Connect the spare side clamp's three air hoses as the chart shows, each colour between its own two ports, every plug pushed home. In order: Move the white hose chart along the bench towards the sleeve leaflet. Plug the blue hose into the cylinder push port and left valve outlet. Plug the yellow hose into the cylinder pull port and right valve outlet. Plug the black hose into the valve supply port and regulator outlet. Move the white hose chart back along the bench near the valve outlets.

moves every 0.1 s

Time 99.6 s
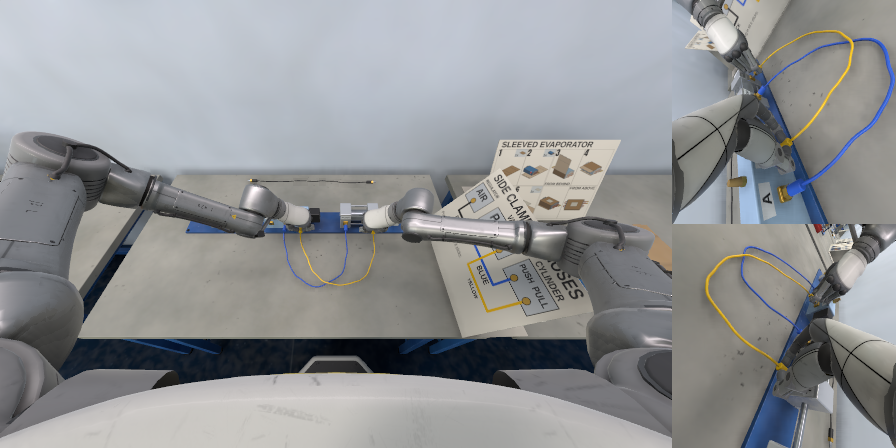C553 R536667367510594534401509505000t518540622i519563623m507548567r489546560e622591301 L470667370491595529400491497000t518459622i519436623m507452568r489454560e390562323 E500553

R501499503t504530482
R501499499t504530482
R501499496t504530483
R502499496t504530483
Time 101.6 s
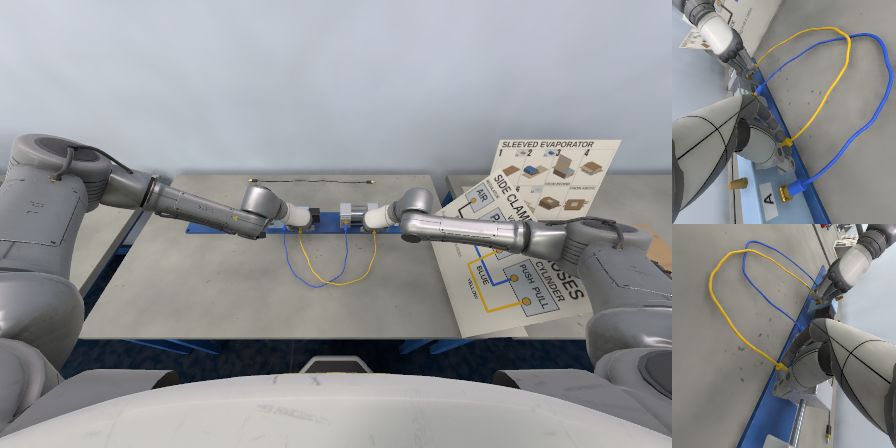C553 R537667368515592536401514505000t518540622i520563624m507549567r489546560e622591301 L470667369486594532401486497000t518459622i519436623m507452568r489454560e390562323 E500553

R498500505505499490500t504530483 L502498506506501510500
R498499507505499490500t504530483 L502498508507502510500
R498499508504499490500t504530483 L502498510507502510500
R498499509504499491500t504530483 L502497511506501509500t504470483i506527482
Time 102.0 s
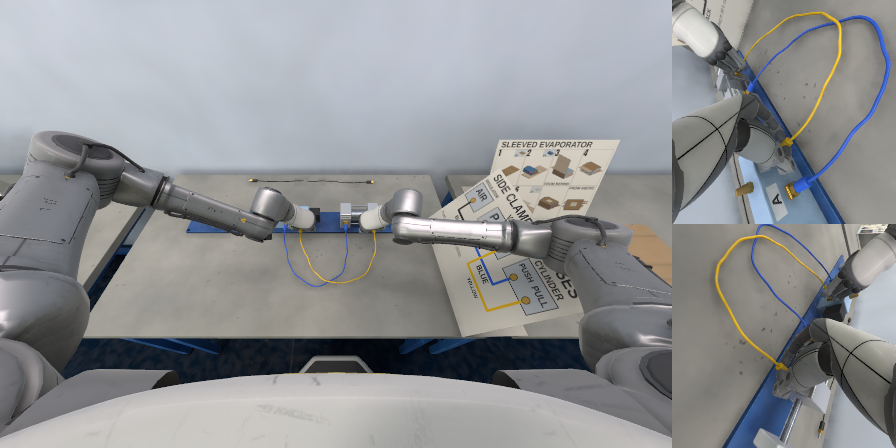C553 R537667370528587541404528505000t518540622i520563623m507549567r489546560e618592305 L470667371474588540404472497000t518459622i519436623m507452568r489454560e394563326 E500553

R499499510503499493500t505530483 L501497512505501507500t504470483
R500500509t505530483i505474483 L501499511504501504500t504470483
R500501510t504530484i505473481 L501500511t504470483
R500498511t504530484 L501498509t504470483
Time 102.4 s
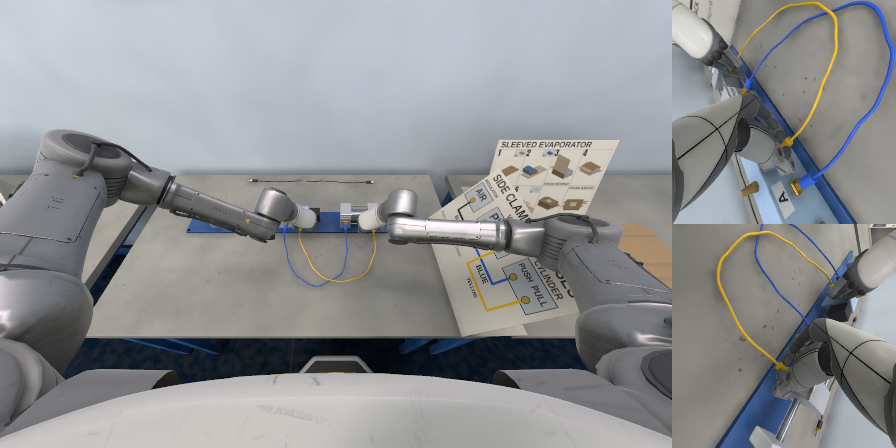C553 R537667371531585543405532505000t518540622i519563623m507549567r489546560e616593307 L470667373470585544405468496000t518460622i519437623m507452568r489454560e396563328 E500553

R500495511t504530484 L501496509t504470484
R501496511t504530484 L501496510t504470484
R501499508t504530484 L500498509t504469484
R501499507t504530484 L500498509t504469484
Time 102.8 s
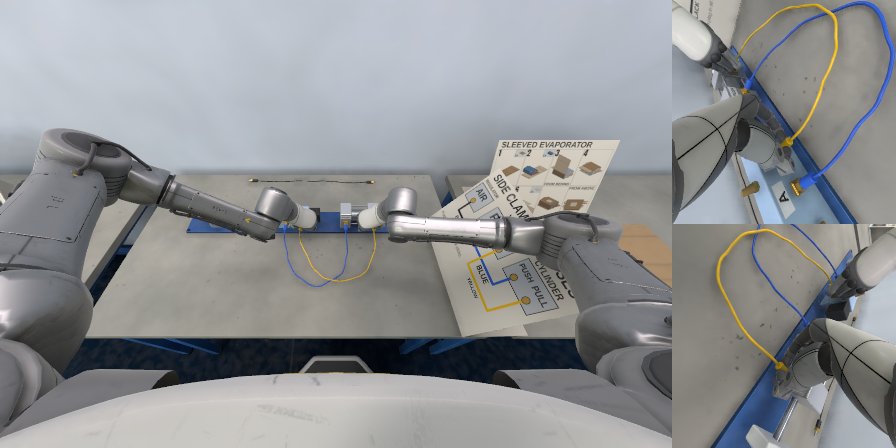C553 R537667372531585543405532505000t518540622i519563623m507549567r489546560e616592308 L470667373470585544405468497000t518460622i520437623m507452568r489454560e397563328 E500553

Rt504530484 Lt504469484
Rt504530484 Lt504469484
Rt504530484 Lt504469484
R501499506t504530484 Lt504469484
R501499504t504530484 L501498506t504469484
R501499501t504530484 L500498503t504469484
R501499498t504530484 L500498499t504469483
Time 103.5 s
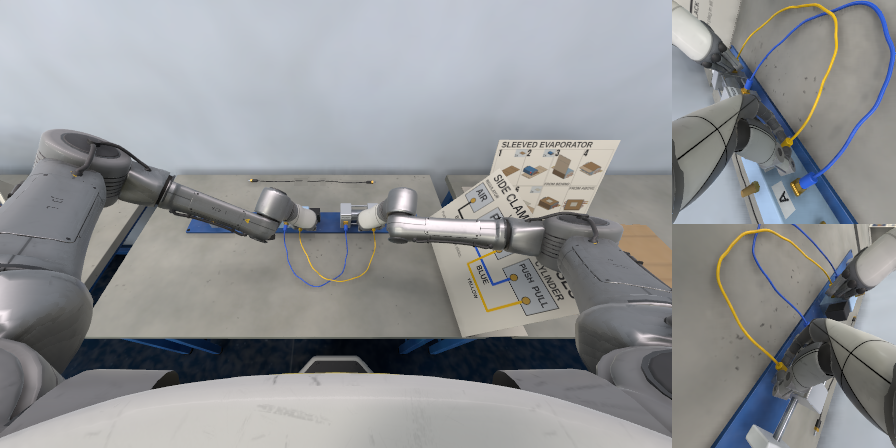C553 R537667371531585543405532505000t518540622i519563623m507549567r489546560e616593307 L470667372470585544405468497000t518460622i520437623m507452568r489454560e396563327 E500553

R501499495t504530484 L501498496t504469484
Rt504530484 L501498496t504469483
Rt504530484 Lt504469483
Rt504530484 Lt504471484i505525483
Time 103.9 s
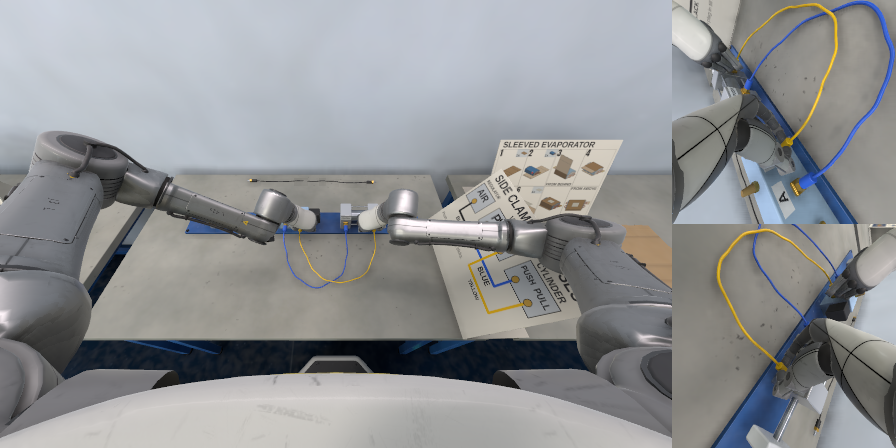C553 R537667369531585543405532505000t518540622i519563623m507549567r489546560e617593304 L470667370470585544405468496000t518460623i519437623m507452568r489454560e395563324 E500553

R501499496t504530484 Lt504471484
Rt503525488i505477486 Lt503475487i504522486
Rt501510496i502490495 L500499497t501490496i501509496
R500499497t500499500i501500500 L500499498t500501500i499500500
R500500499i500501500 L500499499i500499500
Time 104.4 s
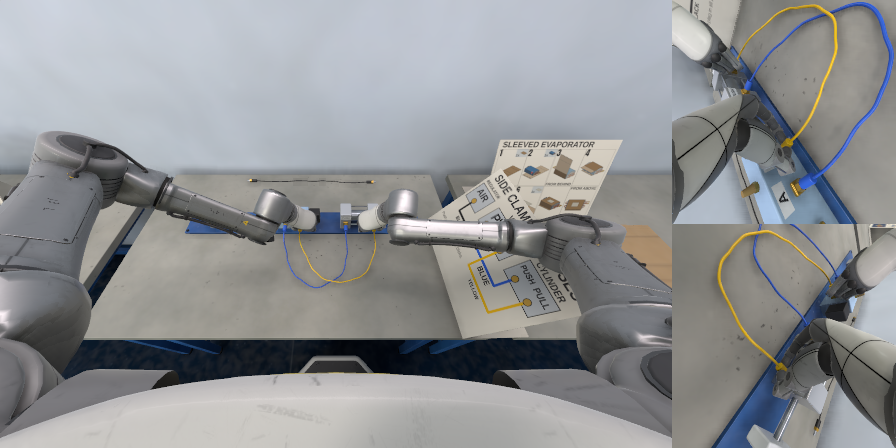C553 R536666369531585543405532505001t518539623i519564624m507549567r489546560e617593304 L470666370470584544405468496001t518461623i519437623m507452568r489454560e395563325 E500553

Rt500499500 L499500500t500501500
R500500500t500499500i500501500 Lt500501500i500499500
Rt500497500i500502500 Lt500502500i500497500
Rt499492499i499506499m500499503r500499503 Lt499508499i499493500m500501503r500501503
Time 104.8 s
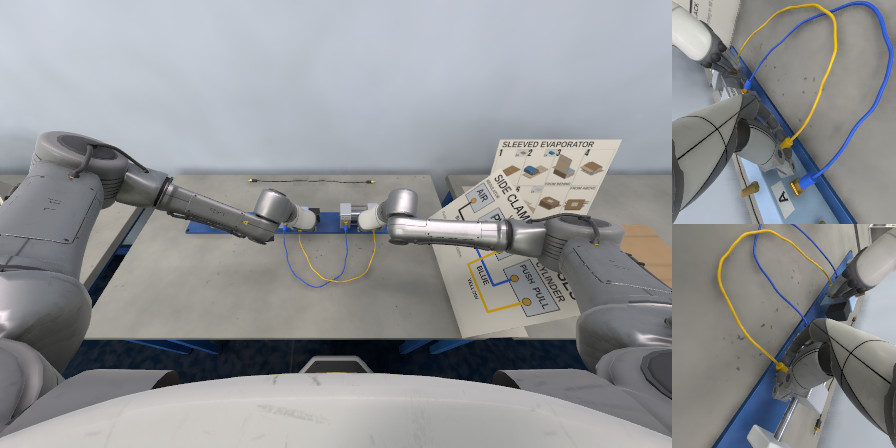C553 R537667370531585543405532505005t517537622i519566624m507548568r489546560e616593305 L469667371470584544405468496004t517463623i519434623m507452568r489454560e395563325 E500553

R500499498t499491499i499508499m500498507r500498506 L500499499t499508499i499490500m500501507r500503506
R498493495t499494500i499505500m500498508r500497507 L502494496i499494500m500502508r500502508
R496487492m500499507r500498507 L505487492i499499500m500500507r500502507
R496483490i500499501m499501506r500499505 L505483490m500500505r500500505
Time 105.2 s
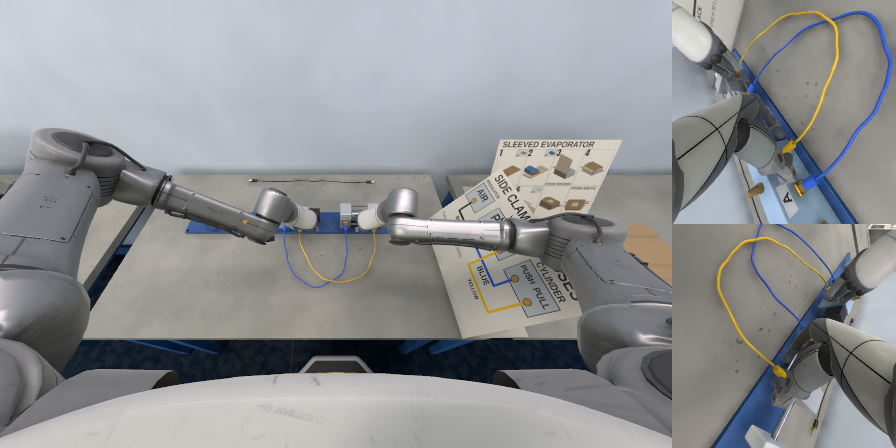C553 R535663367531585543405532505014t516529622i518573623m507546577r489543569e617592305 L471663369470584544405468497014t516471622i518427623m507453577r489457569e395562325 E500553

R497482490i500499500 L504481490m500499504r500500503
R498483492501504500500r500500502 L502482492500496500500
R500483495502509501500m500500501 L500483495501491499500r500500501e497494499
R501481496502513502500 L499481496502487498500e494496497
